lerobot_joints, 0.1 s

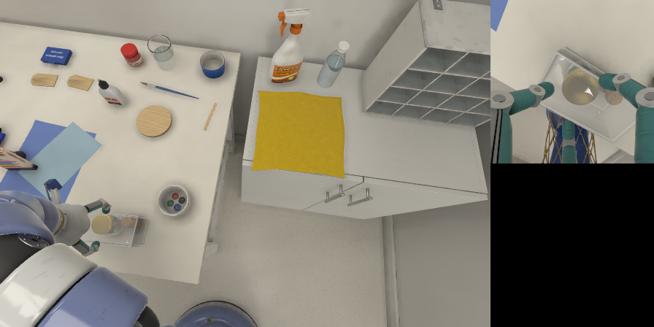R joints -22 4 28 22 57 -32 153, 676 -212 102, 5 6 -100, -66 -74 -8, 67, tips 0 -33 145, 42 20 146, -41 17 147. Torso joints 884. Camera 426 -494 710, 24 -21 -95, -60 -80 2
{"j1.pos": -22.4, "j2.pos": 4.0, "j3.pos": 27.7, "j4.pos": 22.0, "j5.pos": 57.4, "j6.pos": -32.2, "j7.pos": 152.5, "grip.pos": 47, "thumb_x.pos": 0.0, "thumb_y.pos": -33.2, "thumb_z.pos": 145.1, "index_x.pos": 42.2, "index_y.pos": 19.7, "index_z.pos": 146.4, "middle_x.pos": -41.0, "middle_y.pos": 17.3, "middle_z.pos": 146.8, "t1.pos": 884.2}

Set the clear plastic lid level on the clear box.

{"j1.pos": -20.9, "j2.pos": 3.8, "j3.pos": 27.6, "j4.pos": 22.3, "j5.pos": 58.5, "j6.pos": -31.6, "j7.pos": 152.3, "grip.pos": 57, "thumb_x.pos": 0.0, "thumb_y.pos": -51.1, "thumb_z.pos": 146.6, "index_x.pos": 44.7, "index_y.pos": 25.4, "index_z.pos": 146.4, "middle_x.pos": -45.5, "middle_y.pos": 23.9, "middle_z.pos": 146.8, "t1.pos": 884.2}
